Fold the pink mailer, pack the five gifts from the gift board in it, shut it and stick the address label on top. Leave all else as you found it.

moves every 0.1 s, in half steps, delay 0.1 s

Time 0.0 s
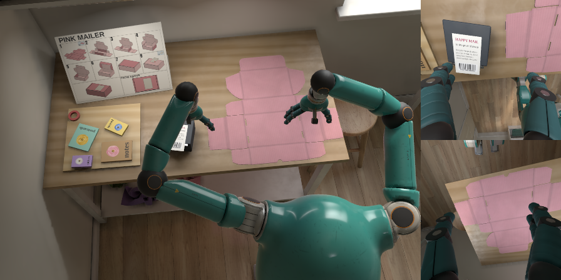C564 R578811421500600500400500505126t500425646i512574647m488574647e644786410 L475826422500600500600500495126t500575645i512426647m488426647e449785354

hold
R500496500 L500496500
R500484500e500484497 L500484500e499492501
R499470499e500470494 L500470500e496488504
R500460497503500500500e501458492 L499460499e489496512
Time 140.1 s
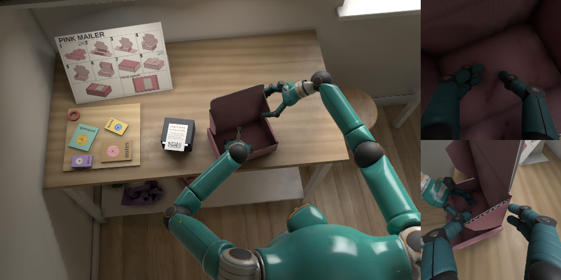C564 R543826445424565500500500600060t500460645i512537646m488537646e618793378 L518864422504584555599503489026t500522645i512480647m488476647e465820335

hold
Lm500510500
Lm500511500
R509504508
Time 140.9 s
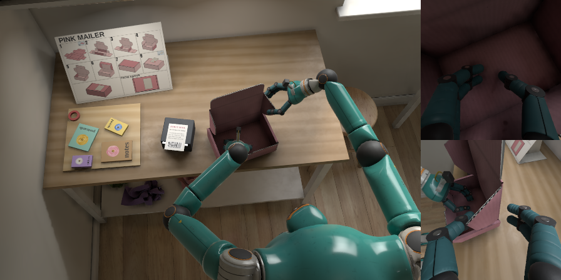C564 R550826448424565501501500600057t500462645i512536646m488537646e622792378 L518864422504584555599503489026t500522645i512480647m488478647e465820335

R576500510
R562500507 Lm500512499
R528502505
Lm500511499
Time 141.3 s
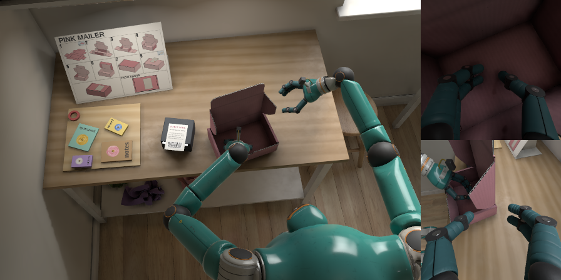C564 R563825449424565501501500600060t500461645i512538646m488537646e630795378 L518864422504583555599503488024t500522645i512480647m488482646e465820335

hold
R499502501 Lm500505501
Lm500501502
Lm500497503
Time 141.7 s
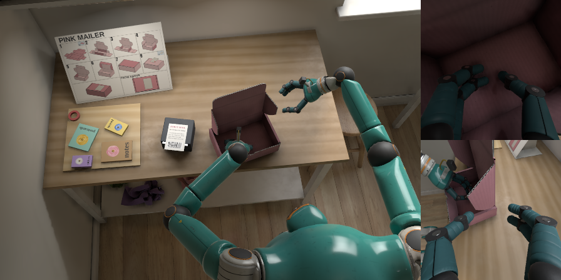C564 R562825449424565500500500600060t500461645i512538646m488537646e630794378 L519864422505584555599501488019t500522645i512480647m488491643e465820334

Lm500494504
R504502502 L502522493m500491504
R536492489 L498486494m500489505
R572480473500500497500e586532485 L493444495496498498500m500487505e487472512
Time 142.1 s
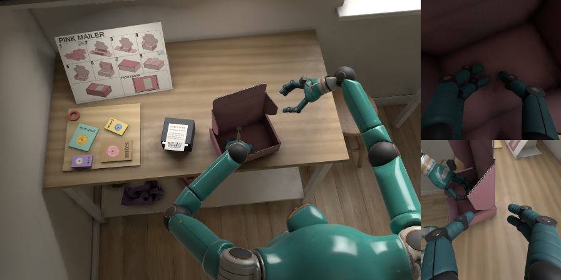C564 R565824448424565500501500600060t500461645i512538646m488537646e633796378 L519864421506585553599500488021t500522645i512480647m488487646e465820335

R594474462 L496410496498490504500m500490503e493460528
R595474459499500496500 L502410485494478511500m500497499e512462538
R593480460 L513428475492474515500m500501498e530472546
R591480464497498497500 L524436470492476518500t500502500i500497500m500499498e542474551
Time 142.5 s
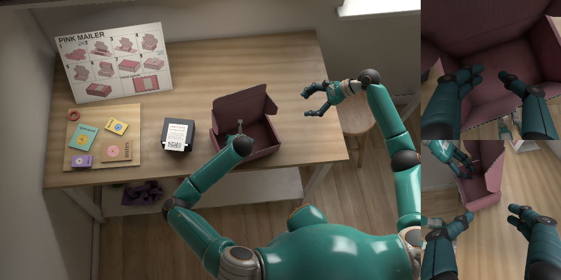C564 R586817440426568502501499600060t500461645i512538646m488537646e654801372 L519844418494586551600507501025t500522645i512480647m488479647e466812342

R593482463497498497500 L549450459488492516500e547478550
R592476462499500496500 L575456452487514512500t500502500m500498500
R592480462 L585466446487526509500i500499500
R590478463497498497500 L585468448487532509500t500503500i500497500m500497500e543474539
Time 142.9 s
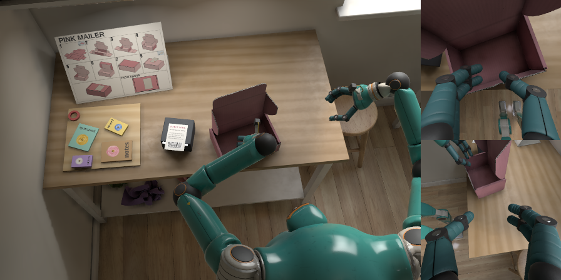C564 R606812431428570502502499600060t500461645i512538646m488537646e669802365 L533834408488588545598517495029t500524645i512477647m488477646e477808352

R593478463499498496500 L585470448487534509500i500498500e537446545
R593480463499500496500 L585470448487532506500e534426547
R593478463 L585470448487532506500e538416546
R593478463499500496500 L585472446487532506500t500503500i500497500m500498500e547412541
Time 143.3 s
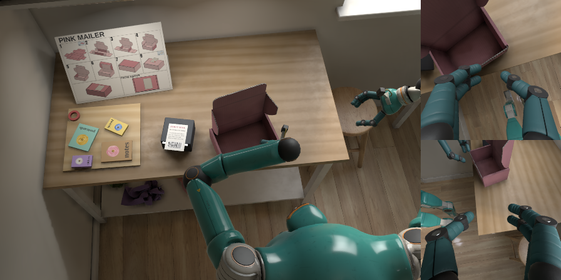C564 R627807423430571501501499600060t500461645i512538646m488537646e682799357 L552826397492591540593521469034t500526645i512475647m488475646e485793362

R593476463e558464457 L585470446487532506500m500498500e554408537
R591478464499498496500e556458455 L584470447487532506500t500502500e561410529
R591480464e554452455 L585472448487532506500e568420522
R590476466497500497500e547452453 L585470451487532506500t500502500i500497500m500497500e574432514
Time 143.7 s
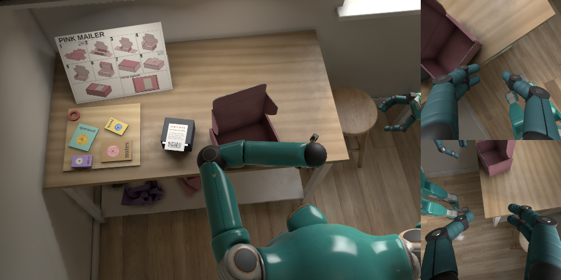C564 R647801415432573501501499600060t500461645i512538646m488537646e695790347 L571820385496594533581523446039t500529645i512473647m488473646e499773369

R593476463499500496500e544446450 L585468448487532506500i500498500e580452509
R592476462499500496500e538448453 L585468448487532506500t500502500e581456503
R590476463499500496500e531446454 L587470447487532506500e584450498
R584478465499500496500e524452460 L587470450488532505500t500503500i500497500m500497500e586460491
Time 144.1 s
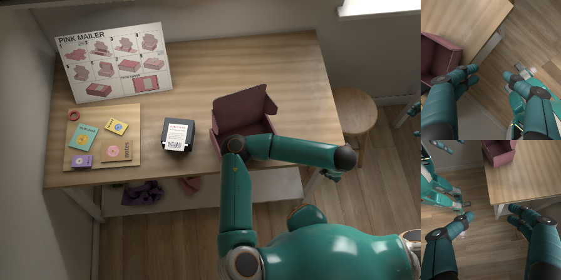C564 R668795407434575501501500600060t500461645i512538646m488537646e704779336 L590812373498597525564521426043t500531645i512471647m488470646e517762370

R555486478 L588468449488532505500
R519496491 L587468450487532506500m500498500
L587468450488532508500
L582470451490530506500
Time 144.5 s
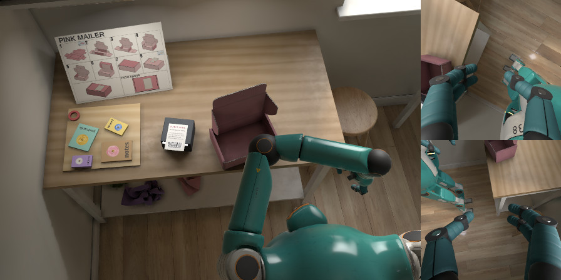C564 R675793403435576501501500600060t500461645i512538646m488537646e705775333 L609805361497599517543516411048t500533645i512468647m488468646e537756365

L554482465494520502500
L519494488497508500500
R497502503
hold
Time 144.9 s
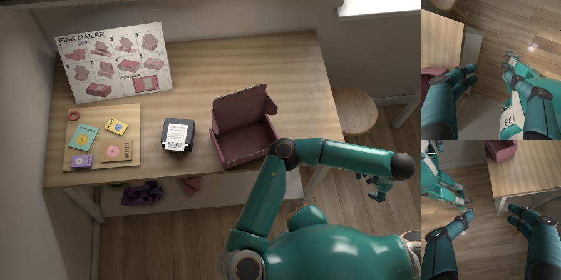C564 R675793403435576501501500600060t500461645i512538646m488537646e705775333 L616803357497599514534514407048t500533645i512468647m488468646e545755362

hold
hold
R501502499 L501500499
R501502499 L501498499
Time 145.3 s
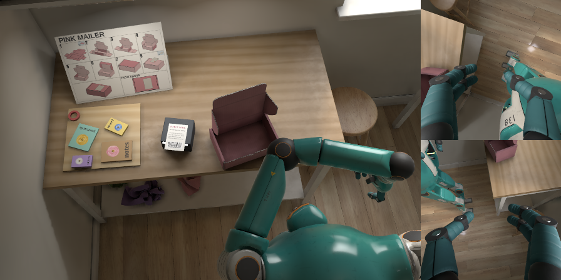C564 R675794403435576501501500600060t500461645i512538646m488537646e705775333 L616803357498599514534514407048t500533645i512468647m488468646e545755362

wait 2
L500500500
hold
R500504500
R501518501497500500500e503516503 L499510501499500499500e499518511
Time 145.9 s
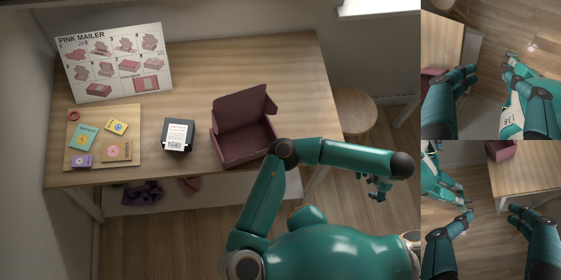C564 R675794403435576501501500600060t500461645i512538646m488537646e705775333 L616802357498599514534514407048t500533645i512468647m488468646e545755362

R501536501e504534507 L498528504496500498500e503548524
R500552503494500500500e507548507 L500546506e509572535
R500550503e510548502 L500550503499500501500e514576533
R500554500e510554499 L499552499e514578531
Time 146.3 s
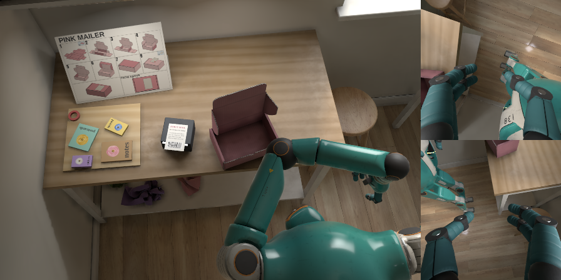C564 R675805404436576498502504600060t500461645i512538646m488537646e706785334 L616812358498599510534510407048t500533645i512468647m488468646e546769369

R501540499e507550499 L500542497e516568524
R500536497e506550500 L500538497e514564519
R499536499e504552502 L501540499e513562515
R499534499501500501500e503554503 L501538499503500500500e513558512
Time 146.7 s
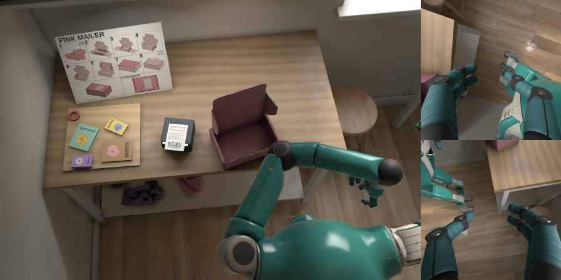C564 R675814404436577499502503600060t500461645i512538646m488537646e708796335 L616821357498599511534511407048t500533645i512468647m488468646e549784373

R500534500e501554504 L500534500e512554511
R500534497503500500500e500556506 L499536499e511554509
R500532497e500554506 L499534499e511552506
R501528499e499550508 L501532499503500500500e510546505
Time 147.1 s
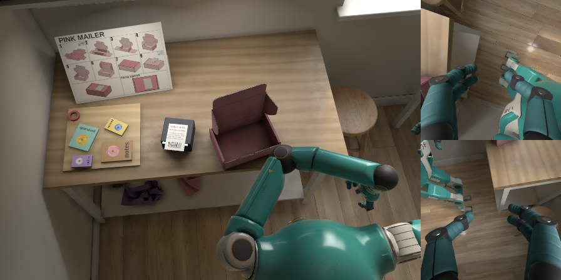C564 R675822403436576500502501600060t500461645i512538646m488537646e708808335 L616829357498599512534512407048t500533645i512468647m488468646e551796375

R500520500e499544511 L501524499e510534505
R500508500501500501500e499528508 L500510500e507516502
Re498514504
R500498500 L500498500
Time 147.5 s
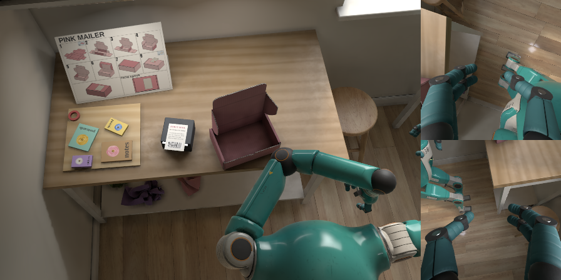C564 R675823403435576501502500600060t500461645i512538646m488537646e708815337 L616832357498599514534513407048t500533645i512468647m488468646e553800376

L500504500500500500500
hold
L500502500
Le494474502
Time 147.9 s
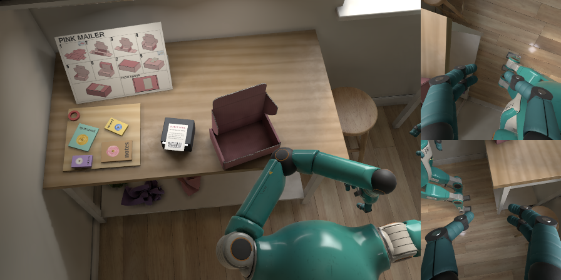C564 R675824403435576501502500600060t500461645i512538646m488537646e708815337 L616832357498599514534514407048t500533645i512468647m488468646e553800376

Le481440506
Le476416503
Le482414495
Le482420489
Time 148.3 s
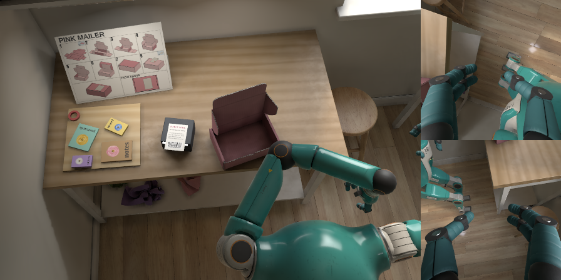C564 R675824403435576501502500600060t500461645i512538646m488537646e708815337 L616832357498599514534514407048t500533645i512468647m488468646e549786376

Le484402479
Le489410472
Le493422468
Le497426463
